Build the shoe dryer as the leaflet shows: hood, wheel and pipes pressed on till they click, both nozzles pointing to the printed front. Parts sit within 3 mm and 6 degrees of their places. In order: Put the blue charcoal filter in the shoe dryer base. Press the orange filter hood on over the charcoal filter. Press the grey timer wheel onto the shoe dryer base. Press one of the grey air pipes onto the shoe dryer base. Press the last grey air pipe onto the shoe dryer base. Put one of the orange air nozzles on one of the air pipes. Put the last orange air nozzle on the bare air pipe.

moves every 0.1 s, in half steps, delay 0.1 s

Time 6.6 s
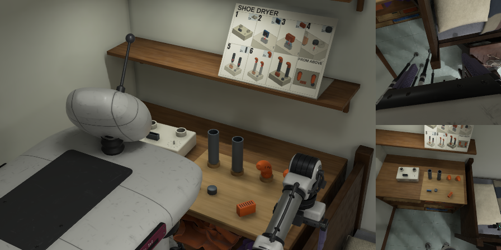C530 R570736510501600500586499449110e520717446

hold
B501502500
B504506500
B508511500
B513517500
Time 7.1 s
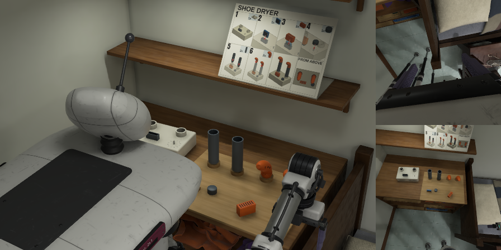C530 R570736511501600500586499449110e520717447

B517523500
B521528500
B523532500
B526536500
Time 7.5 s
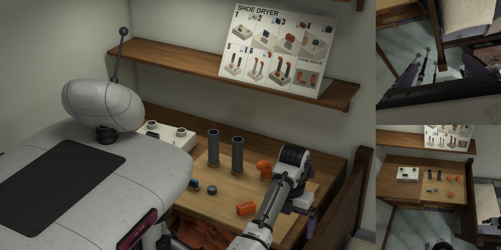C530 R565736523501600500586499449110e515717457

B528539500
B530541499
B531542499
B532543500
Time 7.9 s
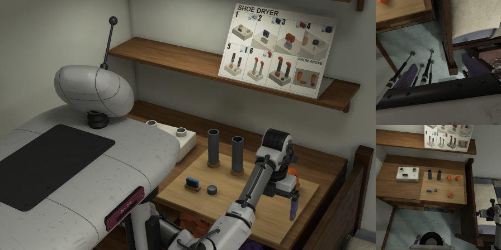C530 R557736542501600500586499449110e507717475

B531543500
B530542500
B529539500
B527537500
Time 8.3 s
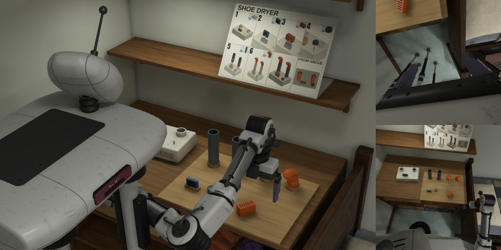C530 R548736563501600500586499449110e499717496

B525534500
B522530500
B519525500
B515520500
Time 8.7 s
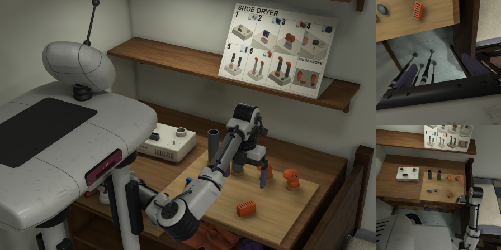C530 R541736579501600499586499449110e492717513

B511515500
B506509500
hold
hold
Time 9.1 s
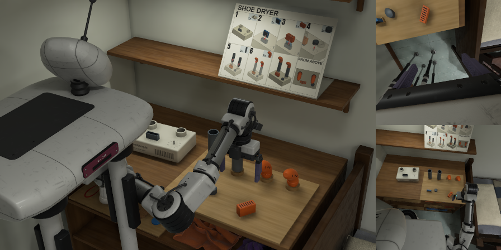C530 R539736585501600499586499449110e488717520

hold
hold
hold
hold
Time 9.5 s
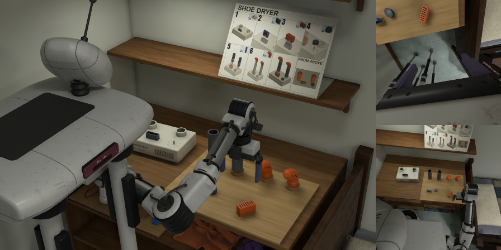C530 R539736585501600500586499449110e488717520

R499502504500500500462
R489514520
R479526541e502492502
R468538562e491454503
R461546575500502500500e489428508
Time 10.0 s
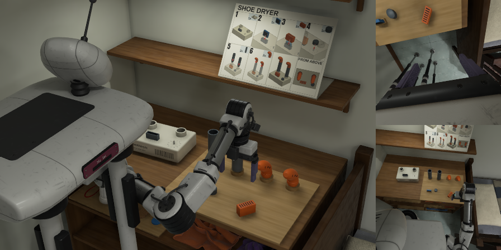C530 R537739589501600500586499449092e489717521

R458552580e501438518
R458552582500502500500e522468528
R458552582e537494532
R458552582e544504538
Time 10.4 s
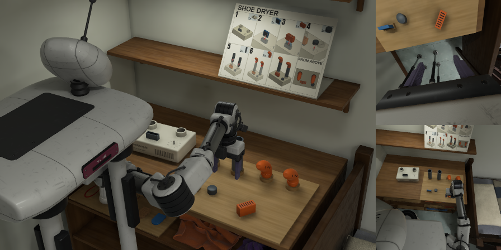C530 R528749605501600499585499448072e490705525

R458552580502502500500e547506544
R458550580e550506553
R460550581e553512557
R460550581e556524564
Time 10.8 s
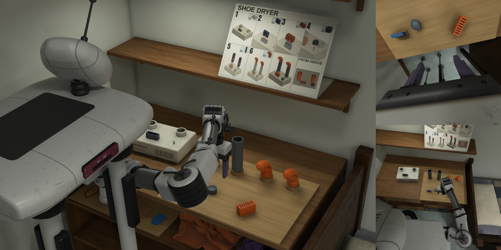C530 R519760623501600499585499447072e500706534

R461550579500502500500e556526568
R459550576e551520573
R462550573e545516574
R464550571e539514571
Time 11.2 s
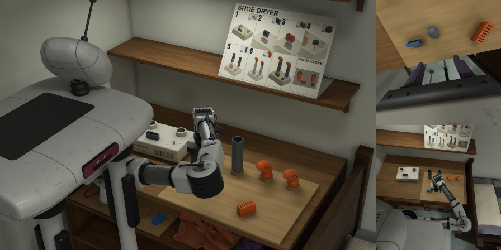C530 R510771639501600499584499446072e512710549

R467552566
R470552560502502500500
R476548547
R485542532
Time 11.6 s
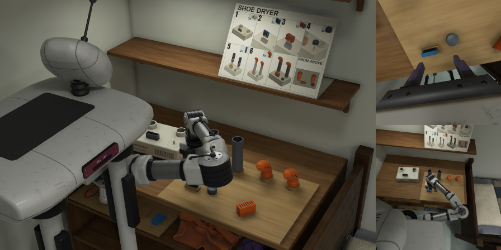C530 R503782653501600499584499446072e519714565

R491526517
hold
hold
hold
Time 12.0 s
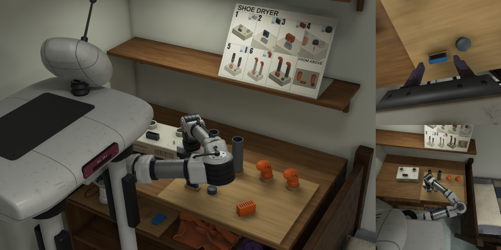C530 R501788658501600500584499446072e521718570

hold
R498516500
R494532499500498500500
R494538499
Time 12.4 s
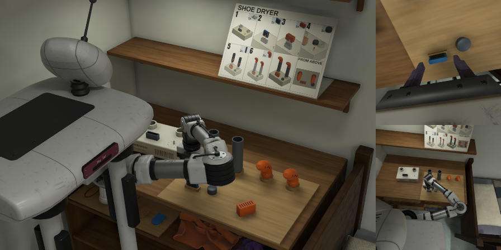C530 R500789658501600500584500446072e521718570

R498530500e502508498
R500518500
hold
hold
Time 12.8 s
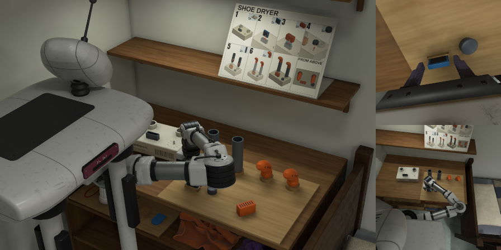C530 R500796658501600500584500446072e522721571

R500500498500500500460
R500500498500500500460
R500500500500500500460
hold
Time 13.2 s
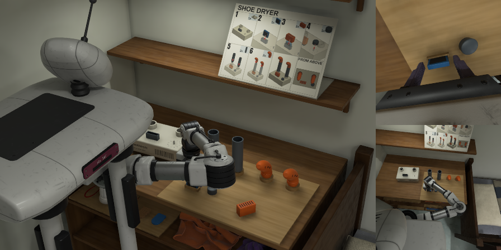C530 R500796657501600500584500446064e522721571

R500500500500500500460
R500500500500500500490
R500496500500500500490
R500478500500500500490
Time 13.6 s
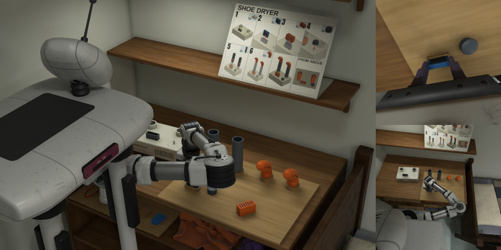C530 R500796658501600500584500446049e522721571

R500460500
R500452500
R498454500
R500472500
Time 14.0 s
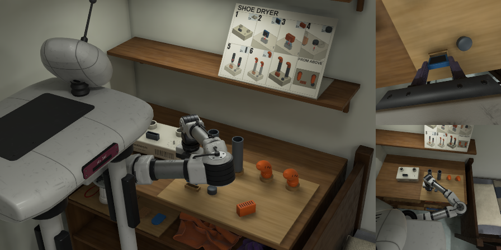C530 R500788658501600500584500446049e521718570

R500490500
hold
hold
R488494522
R474488546500498500500e511490555
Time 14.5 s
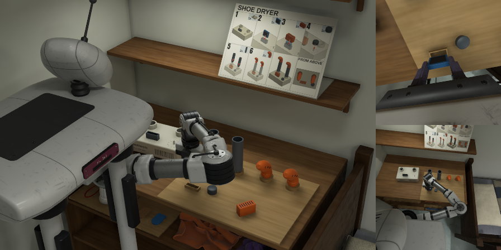C530 R500785657501600500584500446049e521716570

R460484568e513486583
R452482581500498500500e510488597
R449480587e505492604
R449478589502496500500e497488605
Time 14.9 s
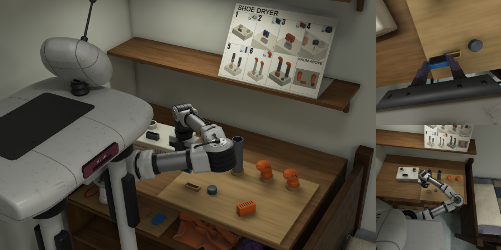C530 R492782670501600500585499447049e523714586

R449478587
R449478587500498500500
R449480587500498500500
R449480587500496500500e474492595
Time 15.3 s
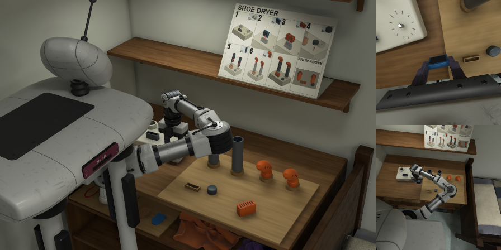C530 R481777689501600500586499449049e522712608

R452480585e469492590
R452480583502498500500e466494586
R454484580502498500500e463494579
R457486576
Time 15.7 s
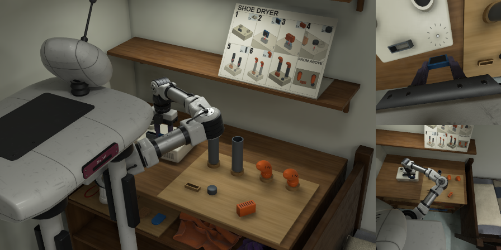C530 R471773707500600500587499451049e515711628

R460488570500498500500
R461492567500496500500
R467502555
R475508542
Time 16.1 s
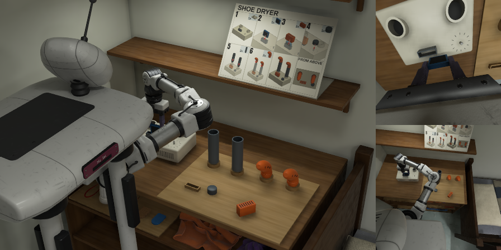C530 R462771722500600499588499452049e507711644

R488508524
hold
R500500500
hold
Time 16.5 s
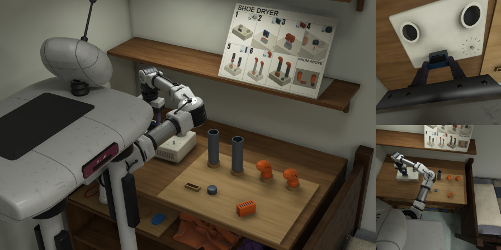C530 R459772728501600500588499453049e503713649

hold
R498506498e500494498
R497512495500500498500
R498514498
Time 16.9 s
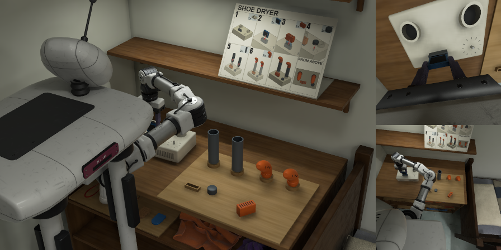C530 R458773728501600500588499453049e503712649

R500512500
R500508500
hold
hold
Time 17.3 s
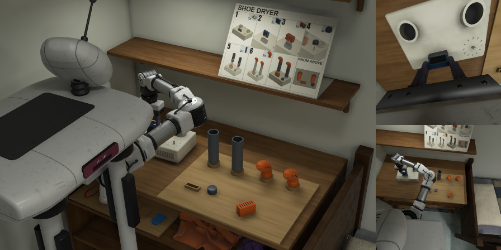C530 R458775728501600500588499453049e503713649

hold
R500512500
R500524500
R500530500
R500524500
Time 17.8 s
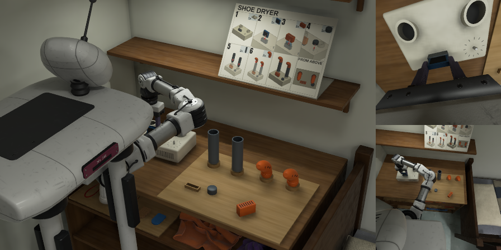C530 R458778728501600500588499453049e503714649

R500514500
hold
hold
R500502500500500500517
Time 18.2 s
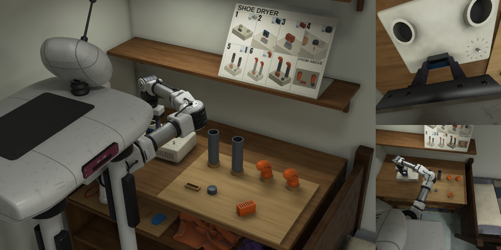C530 R458781728501600500588499453049e503716649

hold
hold
hold
hold
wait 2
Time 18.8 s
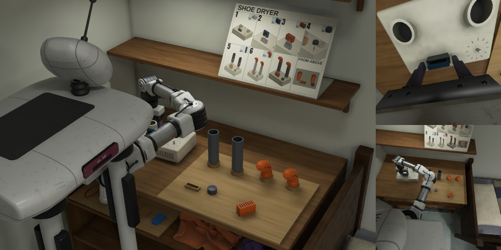C530 R458781728501600500588499453066e503716649

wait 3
R503470496
R510442489500498500500e504468487
R528432466500492500500e521460461
R548442441500486500521e539468435
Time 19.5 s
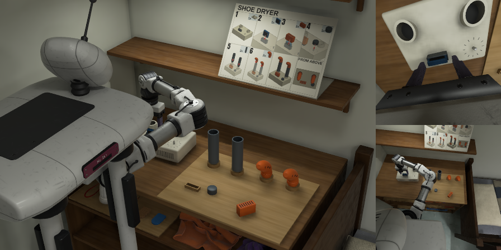C530 R459775727501600500588499453066e504713648

R563462425500482500500e550480415
R568480418500480500500e549490409
R569494414500480500500e546498404
R571500412498480500500e543504400
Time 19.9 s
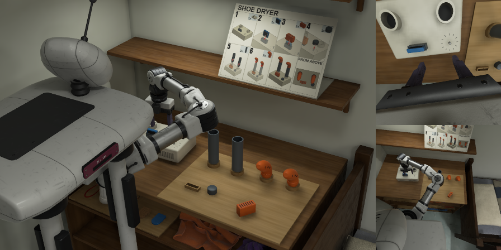C530 R471766712501600501593499464074e513708632

R571506412498480502500e537508399
R571508414498480502500e531514398
R571510414500480500500e523514396
R571510414500480500500e517516393
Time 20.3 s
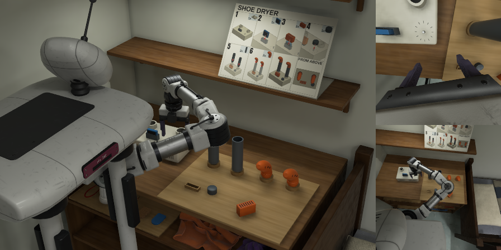C530 R486767694501600501598499479087e521710610

R569510414498480500500e511516396
R569514414498480500500e503514397
R570516416498480500500e496514398
R571516414500480500500e490518401
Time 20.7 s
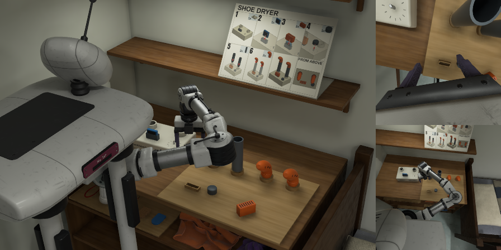C530 R501769676501600501600499494087e523713587

R569516414500480500500
R569518414500480500500
R570520416498480500500e477518415
R569522416498480500500e473514419
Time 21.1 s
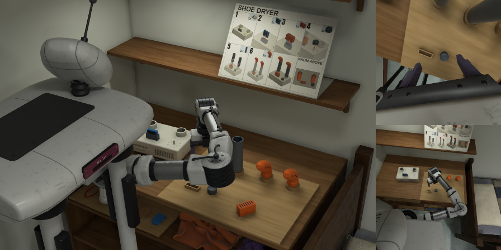C530 R516773658501600501600499509087e520719566

R569522416500480500500e470516424
R568524418500482500500
R566526420500482500500
R564528421500482500500e470520446
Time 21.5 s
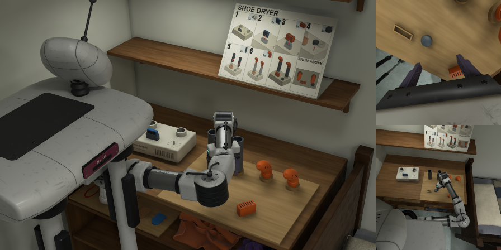C530 R530778640500600501597500523087e514722550

R561530425500482500500e471514453
R558532432498484498500
R543536446498488498500
R530536462500490500500
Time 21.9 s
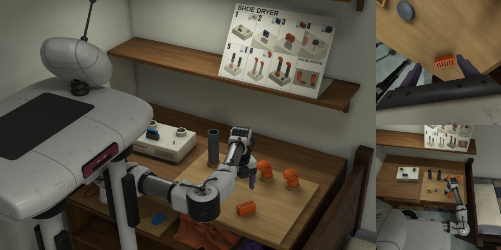C530 R544784624500600501594500535087e508727540

R515524480
R507510495
hold
R500500500
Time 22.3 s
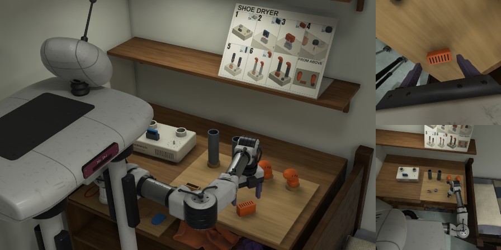C530 R548789619500600501592500539087e507730537

R498502500
R500522500
R502546502498500498500e502514502
R502554502
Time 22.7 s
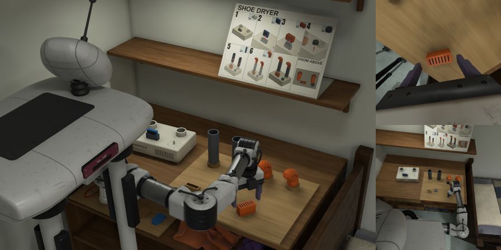C530 R548792619500600501592500539087e507731537

R502546502
R502528500
hold
hold
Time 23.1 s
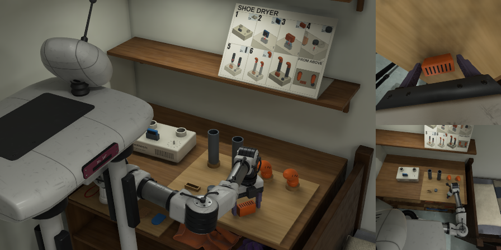C530 R548800619501600500592499539087e507735538

R500500500500500500460
R500500500500500500460
R500500502500500500460
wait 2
R500500500500500500460
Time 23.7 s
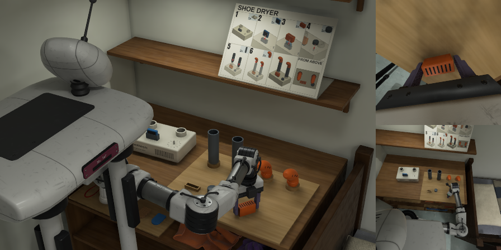C530 R548800620501600500592499539067e507735538

R500500498500500500490
R500500500500500500490
R500496500500500500490
R500480500
R500462500
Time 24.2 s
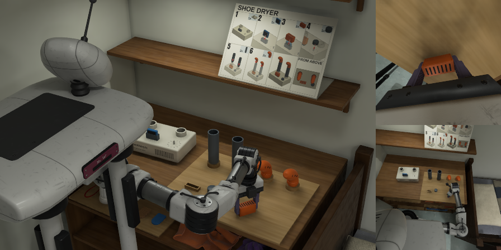C530 R548800620501600500592499539064e507735538

R500454500
R498456500
R500472500
R500490500
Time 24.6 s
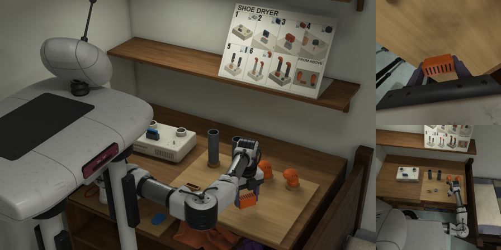C530 R548791620501600500592499539064e507731538

hold
hold
hold
R482496521500506500500e507490507
R464490545500510500500
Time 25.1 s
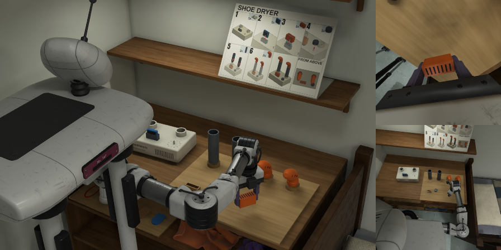C530 R548790620501600500592499539064e507731538

R447484564500514500500
R437482575500518500500
R432480580500520500500
R432480582500520502500e533482560
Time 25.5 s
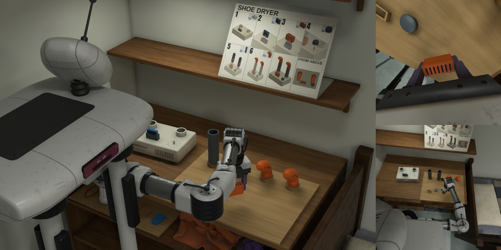C530 R536787634501600500596499528064e511729544

R434480582500518502500
R434482582500518500500
R432482582500520500500
R432480582500520500500e527488583
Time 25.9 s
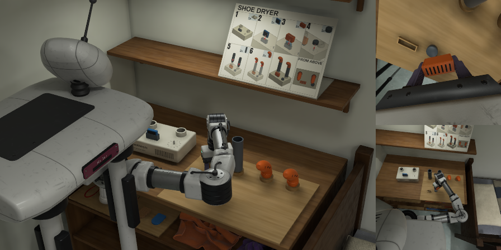C530 R522783651501600499599499514064e518726558

R434480582500520500500e523480585
R434480580500518500500e518480588
R434480580502518500500e513488595
R432480582502520500500e509488595
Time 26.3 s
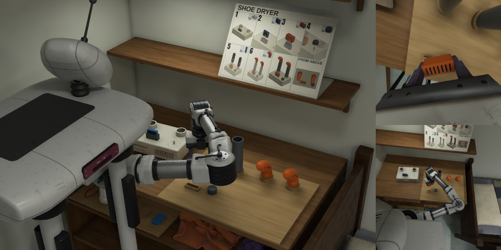C530 R507779668501600499600499500064e523722577

R432482582500520500500e502482602
R434480582500520500500
R434480582502518500500
R432480580502518500500
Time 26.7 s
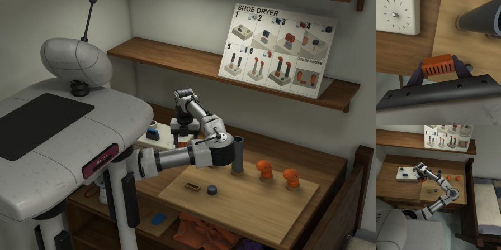C530 R493774686501600499599499485064e524719598

R432480580500520500500e478482600
R434480580500520500500e469478600
R434484578500518500500e466484594
R437486577502518500500e463490587
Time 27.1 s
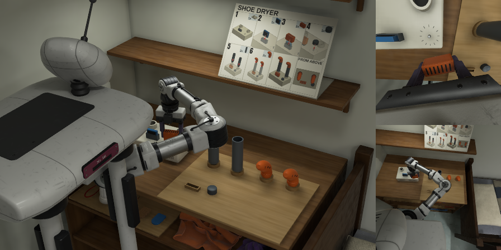C530 R479770703501600499596499471064e519716620

R439488575502518500500e460490581
R442492571502516500500
R445496566500514500500
R450504561500514500500
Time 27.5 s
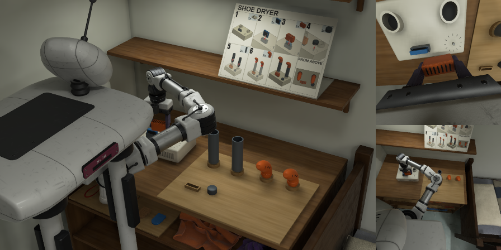C530 R466768719501600499591499459064e511714638

R462518546500512498500
R474526532502508498500
R487518516502504500500
R495506505
